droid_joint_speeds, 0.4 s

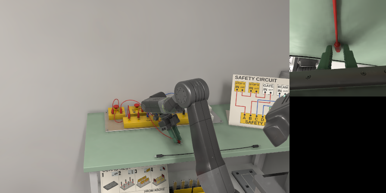R joints -19 41 73 -11 102 -17, 502 41 858, -48 -36 -80, 59 -80 0, 23. Torso joints 275. Base. Camera -498 411 1575, 89 -17 -41, -18 -98 2

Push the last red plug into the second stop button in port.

[0.00, 0.00, 0.00, 0.00, 0.00, 0.00, 1.00, 0.000, 0.000, 0.000, 0.000]
